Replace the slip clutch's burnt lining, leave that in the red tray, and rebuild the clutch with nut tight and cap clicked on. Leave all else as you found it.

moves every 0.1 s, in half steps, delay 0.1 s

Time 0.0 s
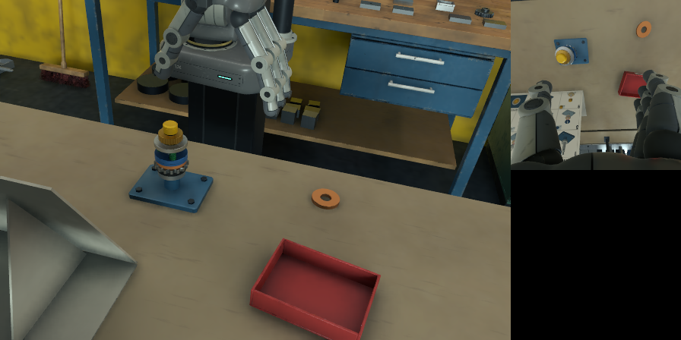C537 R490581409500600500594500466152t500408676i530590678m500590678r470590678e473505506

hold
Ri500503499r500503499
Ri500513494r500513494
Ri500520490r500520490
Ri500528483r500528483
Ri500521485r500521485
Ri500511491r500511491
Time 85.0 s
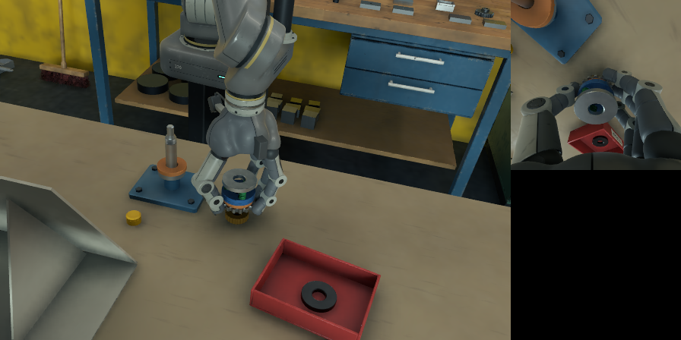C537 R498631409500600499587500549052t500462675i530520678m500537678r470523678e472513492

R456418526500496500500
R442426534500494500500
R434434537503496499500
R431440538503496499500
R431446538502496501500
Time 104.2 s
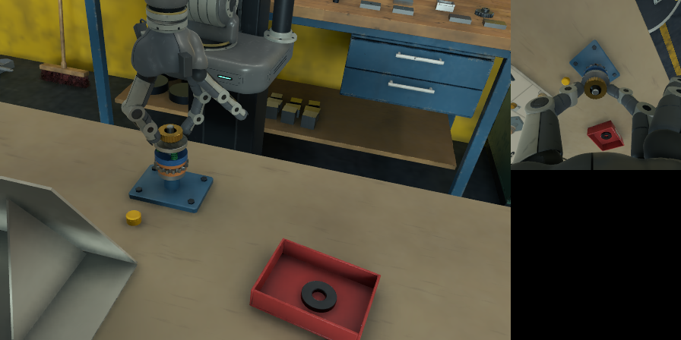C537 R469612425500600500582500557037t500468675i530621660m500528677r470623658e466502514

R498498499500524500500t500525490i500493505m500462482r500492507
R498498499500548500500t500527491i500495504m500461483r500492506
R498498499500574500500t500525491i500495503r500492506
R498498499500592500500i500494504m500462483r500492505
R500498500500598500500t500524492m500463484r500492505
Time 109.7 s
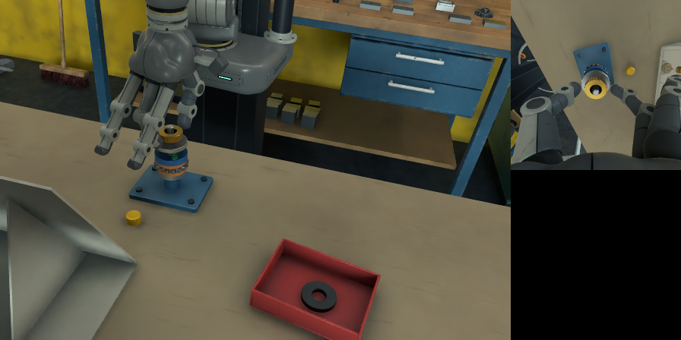C537 R469612424500600500467500405053t500461676i530621661m500537678r470625657e473502514

R499500502500404500500
R500498500500400500500
R500498500500400500500i500503497
R498500499500400500500
R500500500500402500500i500503497
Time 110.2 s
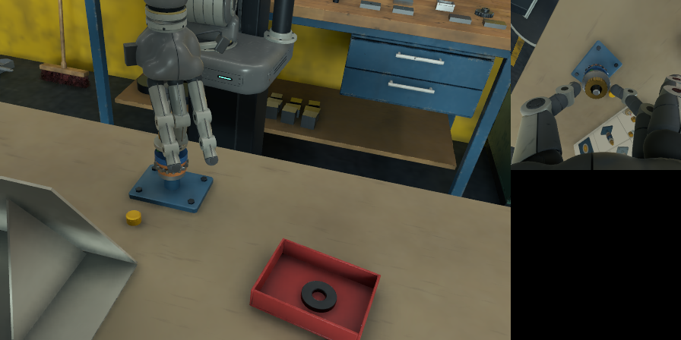C537 R469612425500600500558500419053t500461676i530619662m500537678r470625657e471502515

R500500500500402500500i500503497
R500500500500400500500i500503497
R500500500500400500500i500503497
R498500499499400502500
R498500499499402502500i500505496
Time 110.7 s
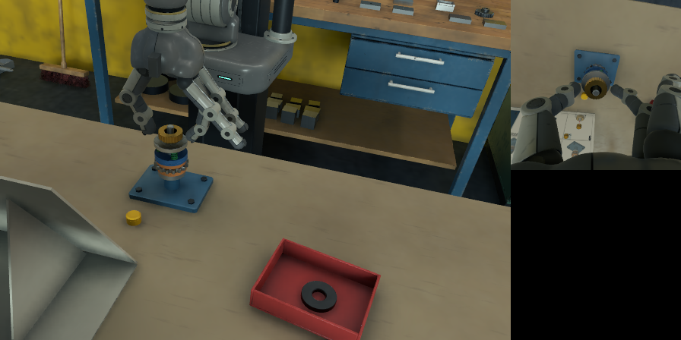C537 R468612425500600500600500501053t500461676i530616665m500537678r470625657e469502515

R500500500500410500500
R500500500500420500500
R500500500500448500500i500505496
R502500501500480500500i500505496
hold
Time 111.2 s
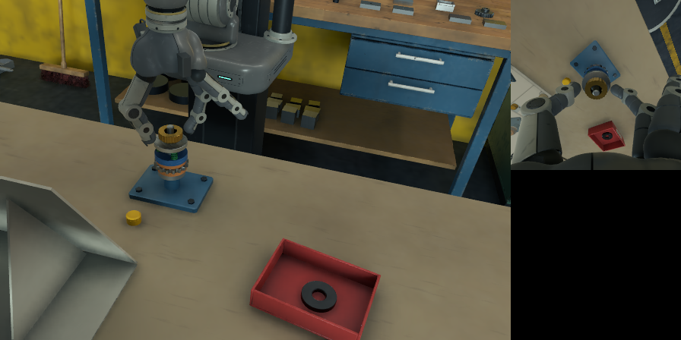C537 R468612425500600499582500557053t500461676i530623659m500537678r470625657e467502515

hold
Rt500501500m500499500
Rt500510500m500490500
Rt500503499m500495499
Rt500513497i500499501m500481495r500496503
Rt500504500i500502498m500496500r500500499
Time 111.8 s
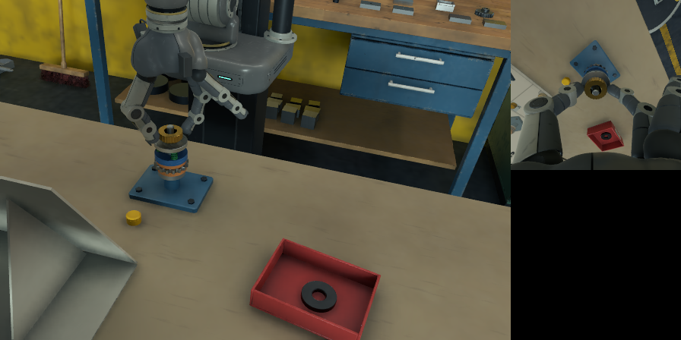C537 R469612425500600499582500557039t500467675i530623659m500530677r470623658e467502515

Rt500499501m500501501r500501499
Rt500510498i500500499m500484496r500499501
R500500500500504500500t500521493i500496503m500466487r500495504
R500500500500524500500t500528489i500493505m500457480r500493506
R500500500500548500500t500526490i500494505m500461482r500492506
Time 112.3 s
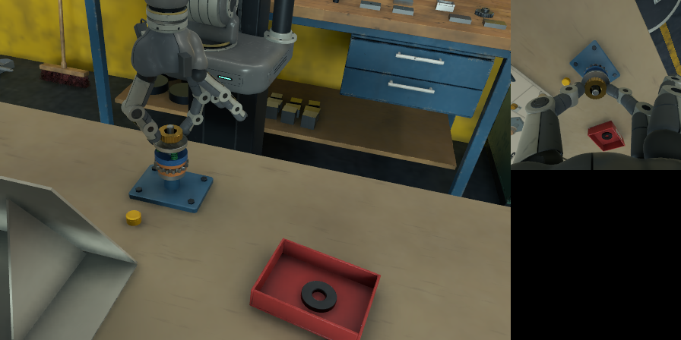C537 R469612425500600499586500550035t500469675i530614666m500528677r470619661e467502515

R500500500500574500500t500526491i500496503m500462483r500492506
R500500500500592500500t500524492i500498501m500465485r500492506
R500500500500598500500t500523493i500498501m500466486r500492505
R500500500500598500500t500521493m500467487r500492505
R500500500500600500500m500468487r500492505
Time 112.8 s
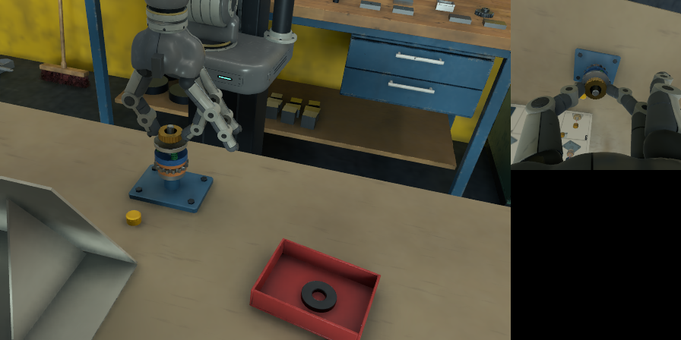C537 R469612425500600500595500469035t500469675i530604673m500528677r470607670e469502515

R500500500500600500500m500469488r500492505
R500500500500600500500t500520494i500504497r500491504
R500500500500600500500r500494503
R499500502500600500500r500495502
R499500502500598500500
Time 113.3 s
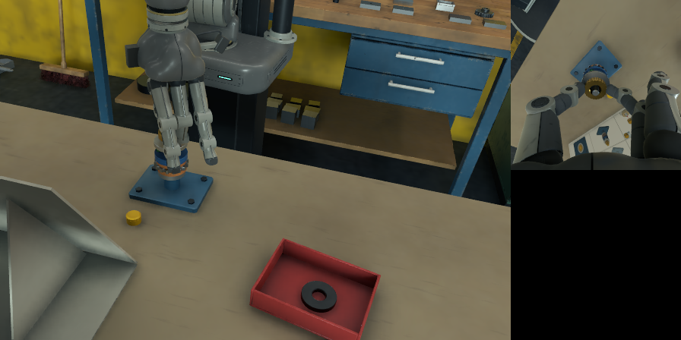C537 R469612424500600500529500404035t500469675i530602674m500528677r470597675e472502514

R499500502500598500500t500519494m500470489
R499500502500600500500
R499500502500600500500
R500500500500598500500t500518494m500471489
R500500500500600500500m500472489
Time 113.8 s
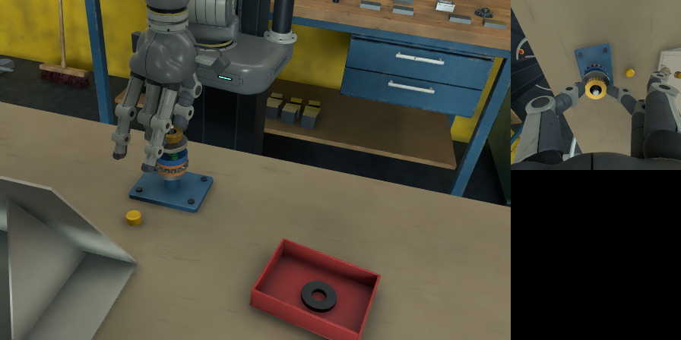C537 R469612424499600500439500421035t500469675i530602674m500528678r470595676e474502514

R500500500500600500500
R500500500500600500500
R500500500500598500500
R499500502500598500500
R499498502500600500500
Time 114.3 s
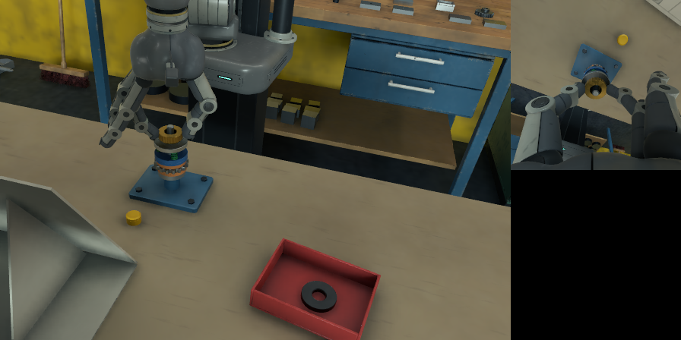C537 R469612424500600501400500504035t500469675i530602674m500528678r470595676e476502514

R502498501498600499500
R502498501498598499500
R502498501500598500500
R502498501500600500500
R503498499500598500500
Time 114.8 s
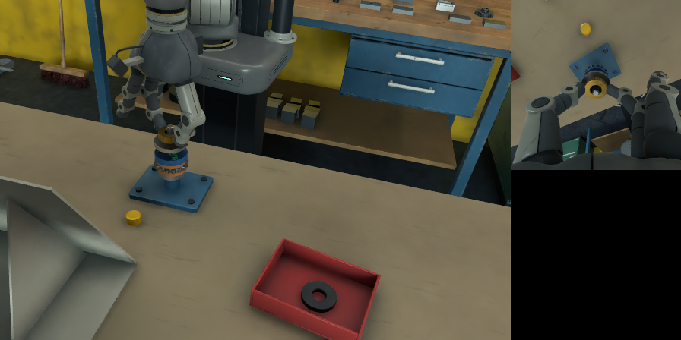C537 R468612424500600500446500584035t500469675i530602674m500528678r470595676e478502514

R503498499500584500500
R503498499500566500500
R503498499500540500500
hold
hold
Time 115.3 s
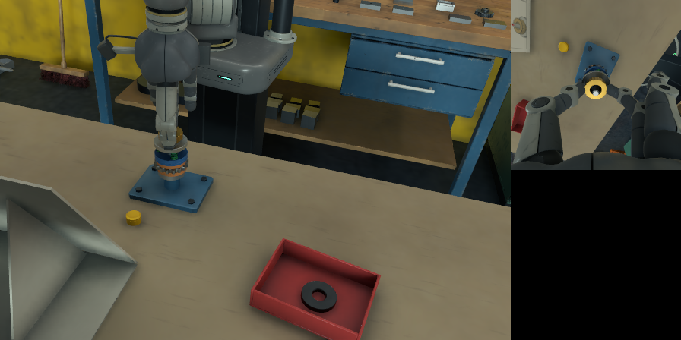C537 R468612424500600501495499600035t500469675i530602674m500528678r470595676e480502513

R502498501t500515495i500506497m500475491
R500498500498496499500t500506498i500502499m500489497
R500498500498494499500t500499500i500499500m500501500
R502498501500492500500t500498500m500502500
R503500499500486500500t500497500i500498501m500503500
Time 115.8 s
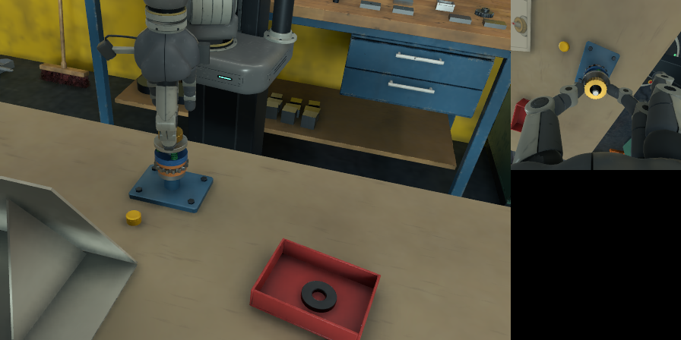C537 R469612424501600500491500600040t500467675i530602674m500530678r470595676e479502514

R500502500500474500500t500497500m500503500
R497502501500444500500t500494500i500510494m500507500r500512494
R498502499500416500500i500515490r500520489
R500500500500402500500i500512492m500504500r500520488
R500500500500400500500i500508494r500516489
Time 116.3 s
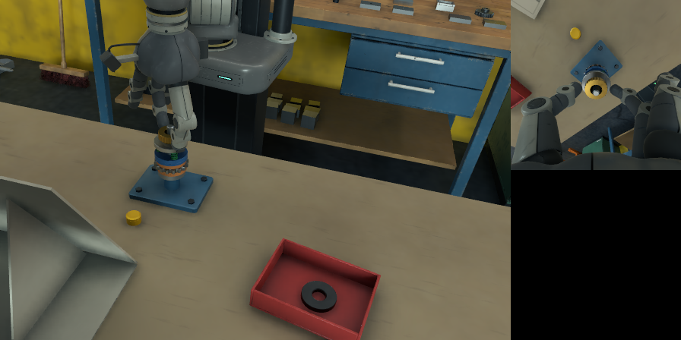C537 R469612424500600500436500577052t500462675i530614666m500537678r470612667e478502513

R499500502500400500500i500506495r500511491
R499500502500400500500i500506495r500507494
R500500500500400500500i500505496r500503497
R501500498500400500500i500505496r500505496
R501500498501400498500i500505495
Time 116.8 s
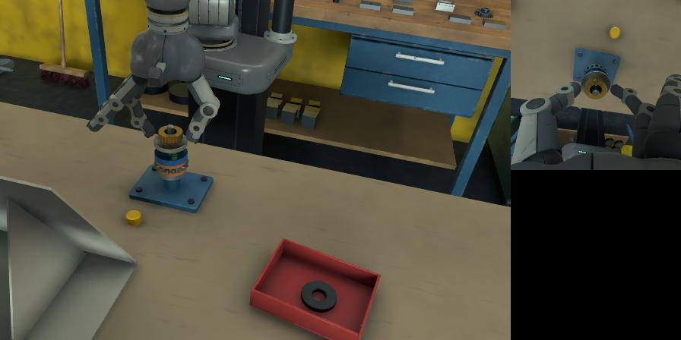C537 R469613424499600500400500491053t500461675i530621660m500537678r470621660e476502514

R499500502501400498500
R499500502500400500500i500504496r500501499
R499500502500400500500i500503497
R500500500500400500500i500503497
R498500499500402500500i500503497
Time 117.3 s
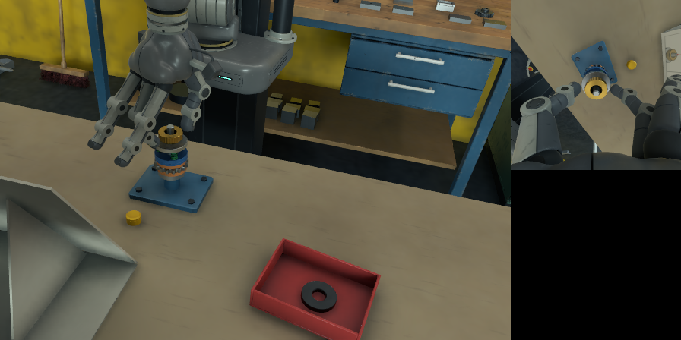C537 R469613424500600500451500413053t500461675i530620661m500537678r470625657e473502514

R500498500500402500500i500503497
R500500500500400500500i500503497
R498500499500400500500i500503497
R500500500500400500500i500506494
R500500500500400500500i500507494
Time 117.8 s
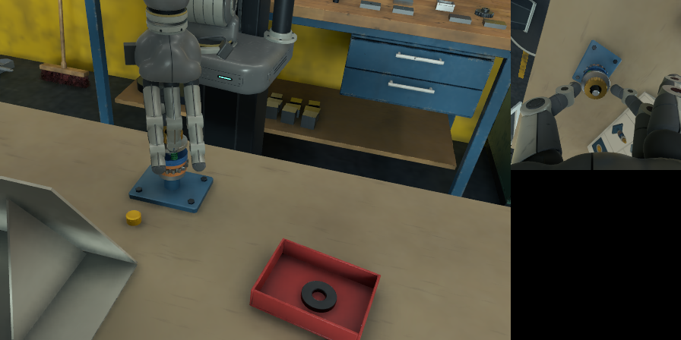C537 R469613424500600500543500410053t500461675i530618663m500537678r470625657e471502514

R500500500500400500500
R500500500500400500500i500504497
R502500501500400500500i500503497
R501498503502402501500
R499498502502402501500
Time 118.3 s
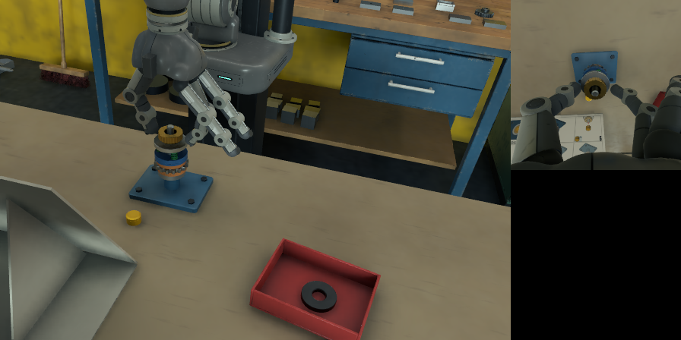C537 R469612425500600500599500484053t500461675i530624657m500537678r470625657e469502514

R498500499500400500500
R498502499500408500500
R500502500500424500500
R502500501500452500500
R500500500500482500500
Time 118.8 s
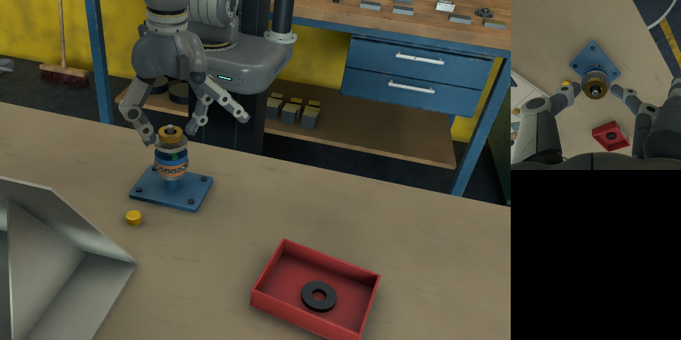C537 R469613425500600500583500556053t500461675i530625657m500537678r470625657e466502514

hold
hold
R500498500t500502500m500498500
Rt500510500m500489500
R498500499t500503500i500499501m500494499r500499501
Rt500513497i500494505m500480494r500496504
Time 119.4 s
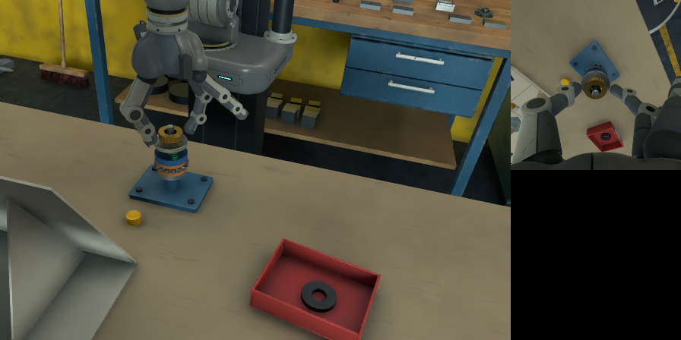C537 R469612425500600500582500557043t500465675i530625657m500532678r470625657e466502514

Rt500504500i500500501m500496500r500500499
Rt500499501m500500501r500501499
Rt500510498i500499501m500483496r500500499
R500500500500504500500t500521493i500493506m500466486r500498502
R500500500500524500500t500527489m500458480r500494505
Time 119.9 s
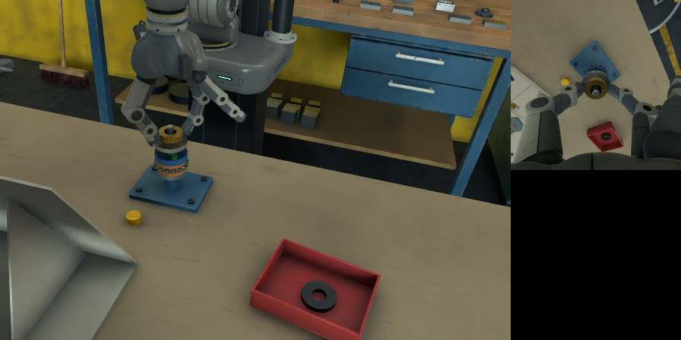C537 R469612425500600500582500557037t500469675i530622659m500529678r470620661e466502514

R498500499500550500500t500524491i500492506m500462483r500493505
R500498500500574500500i500492506m500463484r500493505
R500498500500590500500t500522493i500492505m500465486r500494504
R500498500500598500500i500492505m500466486r500492505
R499498502499600502500t500521493i500492505m500467487
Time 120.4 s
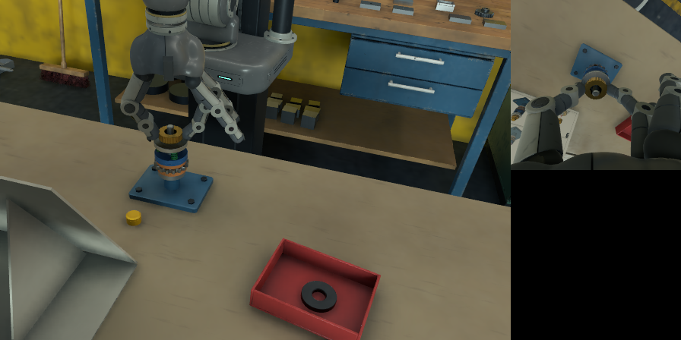C537 R469613425500600500600500497035t500470675i530609669m500528677r470610668e468502514

R500498500499600502500i500492505r500493504
R500498500500600500500t500520494i500492505m500468488r500495503
R500498500500600500500i500494503r500495502
R502498501500598500500m500469488r500496502
R502498501500598500500t500519494m500470488r500497501
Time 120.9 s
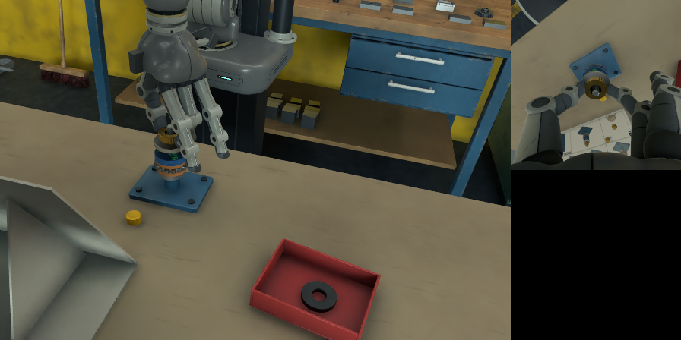C537 R469613424500600500555500417035t500469675i530598675m500528677r470600674e471502514

R500498500500600500500i500498501m500471489r500496502
R500498500500598500500t500518494i500497501m500472489
R500498500500598500500m500472490r500496501
R500500500500600500500m500473490
R502500501500600500500
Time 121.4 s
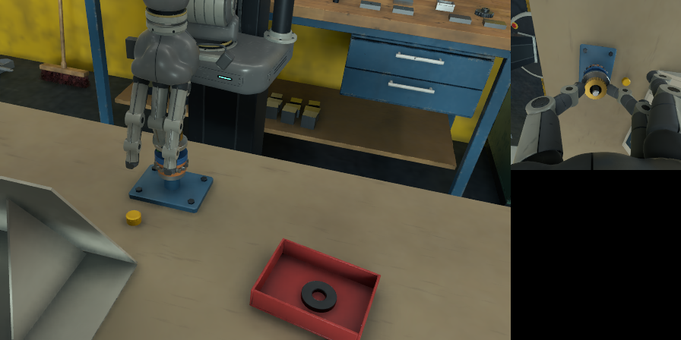C537 R469613424500600501464501407035t500469675i530595676m500528678r470595676e473502514

R500498500500600500500
R500498500500598500500
R500498500500598500500
R500498500500600500500
R500498500500600500500
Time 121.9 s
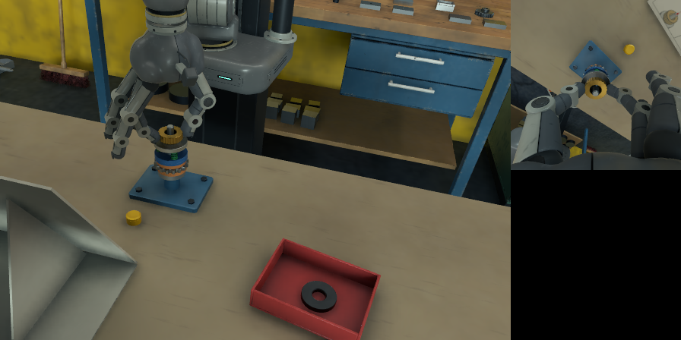C537 R469613424500600501403500475035t500469675i530595676m500528678r470594676e475502514

R500498500499600502500
R500498500499598502500
R500498500500598500500
R500498500500600500500
R500496500500600500500
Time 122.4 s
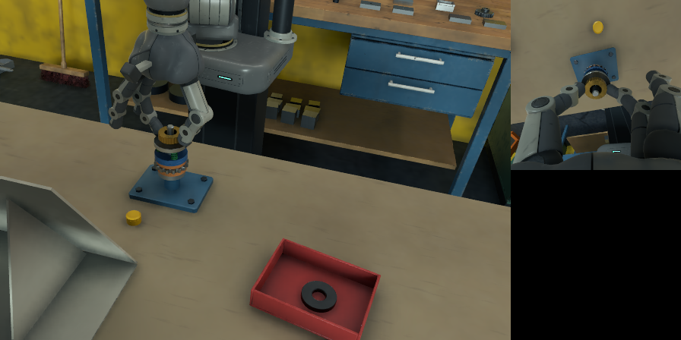C537 R469613424500600500424500565035t500469675i530595676m500528678r470594676e478502514

R500496500500598500500
R500498500500584500500
R500498500500566500500t500517495
R500496500500540500500
hold
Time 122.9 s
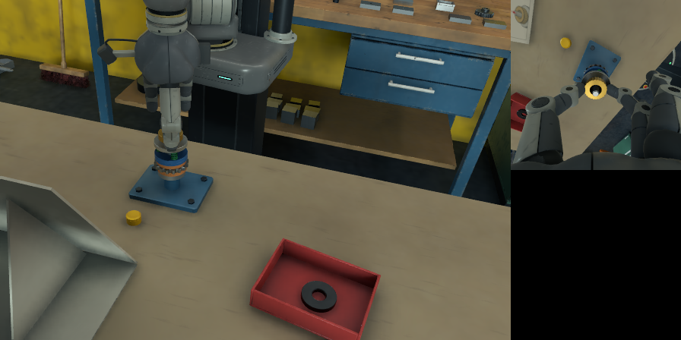C537 R468613424501600500491500600035t500469675i530595676m500528678r470594676e479502513

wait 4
R500494500
hold
hold
Rt500510497m500484495
R502494501500498500500t500502499m500497499
R502494501500496500500t500499500m500501500
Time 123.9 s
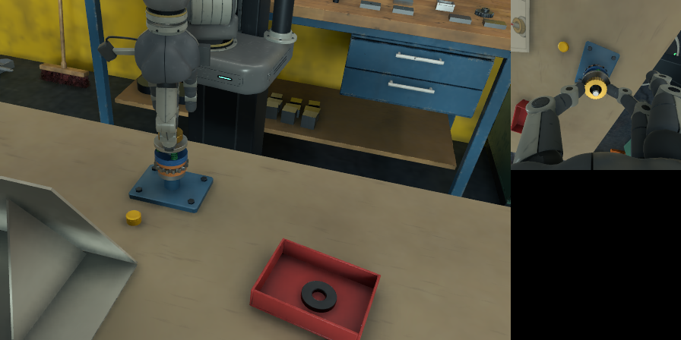C537 R468613424500600500493500600036t500469676i530595676m500529678r470594676e479502513

R500496500500494500500t500497500m500502500
R500500500500488500500t500496500m500503500
R500504500500474500500t500494500i500505497m500506500r500506498
R499502502500444500500t500494500i500516491m500507500r500518491
R499502502500416500500i500520488m500505500r500520489
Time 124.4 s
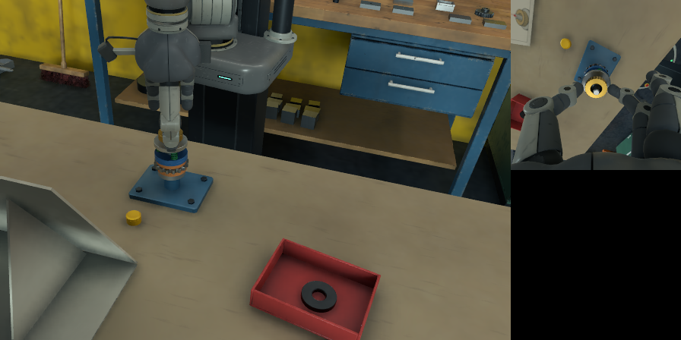C537 R469612424500600500476500597047t500464676i530597675m500534678r470598675e479502514

R499500502500402500500i500519488r500518489
R500500500500398500500i500515490r500514490
R500500500500400500500r500509492
R500500500500400500500i500506495r500505495
R500500500500400500500r500504496
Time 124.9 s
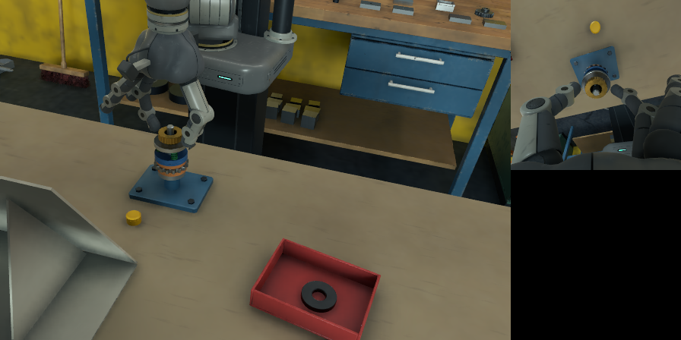C537 R469612424500600500408500538054t500461676i530623659m500538678r470621661e476502514

R500498500501400498500r500503497
R498498499501400498500r500503497
R498500499500400500500
R500500500500400500500r500506495
R499500502500402500500r500507494
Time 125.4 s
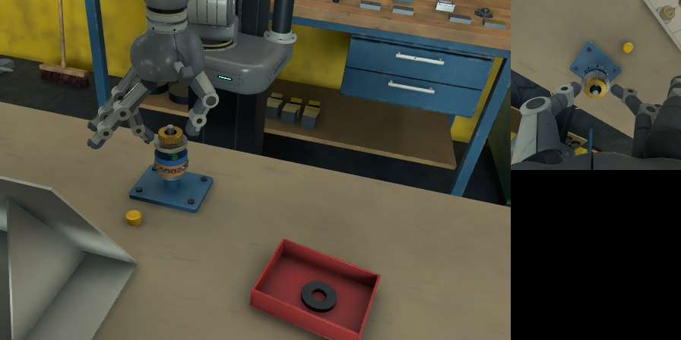C537 R469612424500600500416500445054t500460676i530624657m500538678r470618663e474502514

R499500502500402500500r500507493
R500500500500400500500r500503497
R500500500500400500500r500502498
R498500499500400500500r500503498
R498500499500402500500r500504496
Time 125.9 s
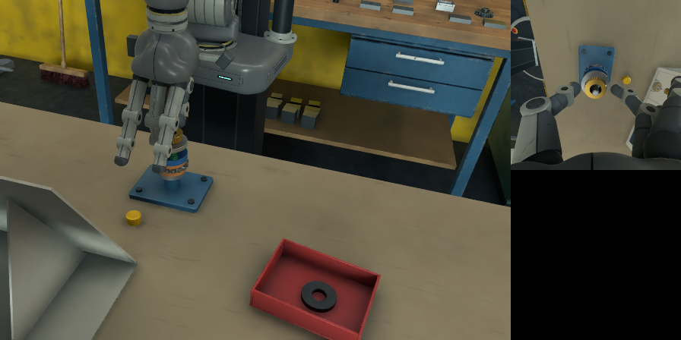C537 R469612424500600500497500400054t500460676i530624657m500538678r470622660e472502514

R498500499500402500500r500502498
R500500500502400501500
R500500500502400501500
R500500500500400500500
R500500500500400500500
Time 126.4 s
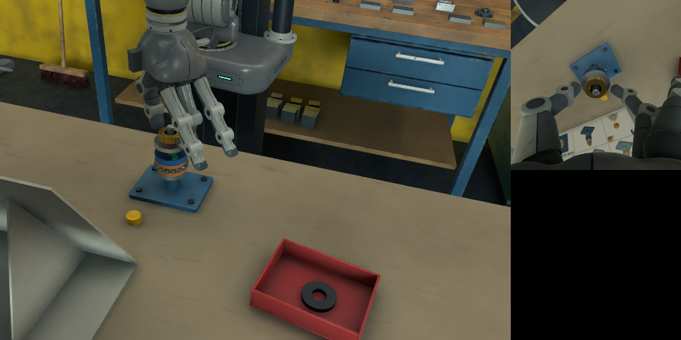C537 R469612424500600500580500440054t500460676i530624657m500538678r470625657e469502514

R500500500500400500500
R500500500500400500500
R500500500500402500500
R500500500500410500500
R500500500500422500500
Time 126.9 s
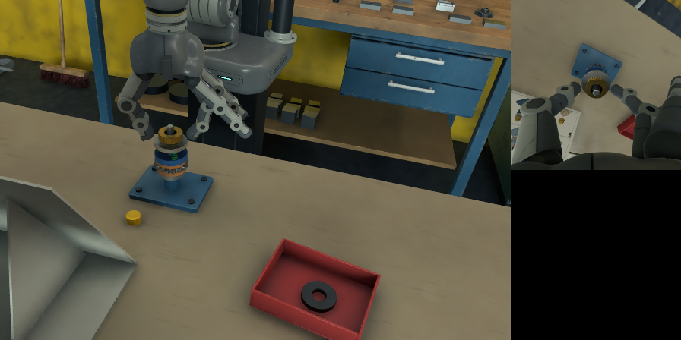C537 R469612424500600500595500531054t500460676i530624657m500538678r470625657e467502514

R500500500500452500500
R502500501500484500500
hold
hold
hold
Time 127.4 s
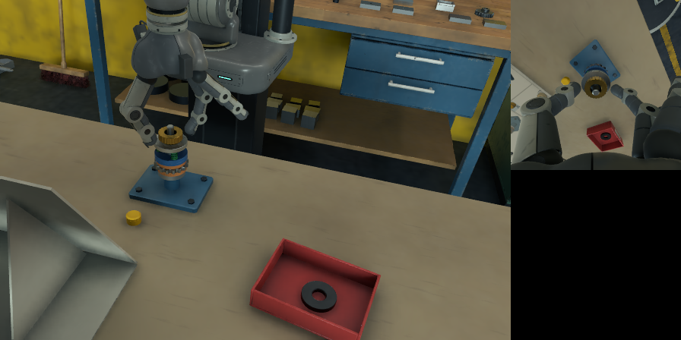C537 R469612424500600499582500557054t500460676i530624657m500538678r470625657e466502514

R497498501500500500500
Rt500506500m500493500
R500500500t500501500m500497499
R501500498t500510498i500496503m500484496r500496503
Rt500504500i500501500m500495500r500499500
Rt500504501m500502501r500501499
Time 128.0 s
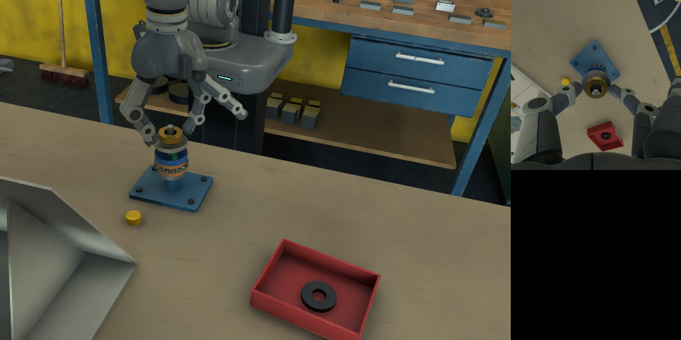C537 R469612424500600500582500557041t500466675i530622659m500530677r470622659e466502514

Rt500499501m500501501
R500500500t500511497i500497503m500482494r500498502
Rt500523492i500493506m500464486r500493506
R500498500500508500500t500529489i500493506m500456480r500493506
R498498499500532500500t500527490i500492506m500460482r500492506
